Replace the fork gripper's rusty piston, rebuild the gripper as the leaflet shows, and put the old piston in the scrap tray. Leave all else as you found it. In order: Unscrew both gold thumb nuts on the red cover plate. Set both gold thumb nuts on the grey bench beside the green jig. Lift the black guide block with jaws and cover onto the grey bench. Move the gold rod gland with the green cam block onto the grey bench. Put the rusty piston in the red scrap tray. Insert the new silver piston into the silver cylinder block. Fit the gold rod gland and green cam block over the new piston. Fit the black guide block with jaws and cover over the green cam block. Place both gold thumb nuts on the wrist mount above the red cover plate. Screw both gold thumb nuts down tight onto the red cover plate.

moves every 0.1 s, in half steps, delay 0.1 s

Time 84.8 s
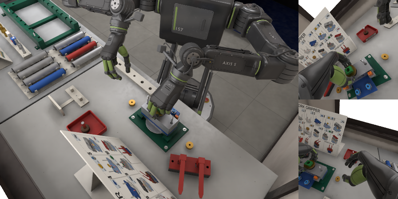C554 R479648387531590470430500428029t515525624i524569625m507569625r490540566l478539560e425621469 L513661358501600500570500571035t516479624i524429625m505430625r490457556l478458551e606622375

L504506502
L504504502
L501504502
L502504499
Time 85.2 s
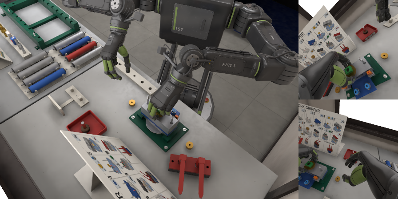C554 R479647387531590470430500428029t515525624i524569625m507569625r490540566l478539560e425621469 L513663358500600500570500571035t515479624i524429625m505430625r490457556l478458551e606623374

L502504499
L502502499
L501502502
L501504502
L502506503
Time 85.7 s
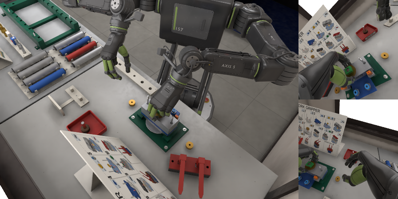C554 R479647387531590470430500428029t515525624i524569625m507569625r490540566l478539560e425621469 L513663358500600500570500571035t515479624i524430625m505430625r490457556l478458551e606624374

hold
Lt500484496i499508499m501506498
hold
hold
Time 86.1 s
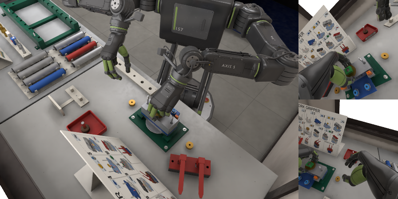C554 R479647387531590470430500428029t515525624i524569625m507569625r490540566l478539560e425621469 L513663358500600499570501571035t515480624i524430625m506430625r490457556l478458551e607624374

Rt500488500i500512500m500512500 Lt500492499i500504499m500503499
Rt500476500i500524500m500524500 Lt501500500i500500499m499500500
Rt500467499i500533499m500533500 L504502502t501502500i500498500m499498500
Rt500474499i500525499m500525500 L502498503t501503500i500495500m500496500
